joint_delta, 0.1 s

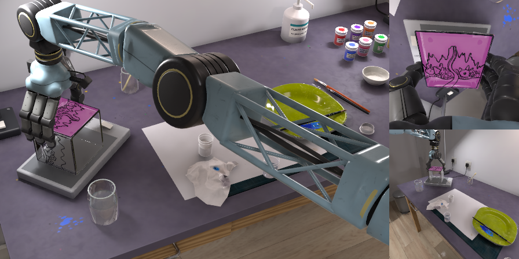R joints -16 86 18 16 -18 78 -107, 972 304 139, 0 0 -100, -62 78 0, 131, tips 0 -80 175, 30 74 178, 0 74 178, -30 74 178. Torso joints 598. Camera -116 493 1000, 68 -35 -64, -44 -90 3

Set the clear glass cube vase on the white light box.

R500500500500500500500515t500494500i500509500m500509500r500509500
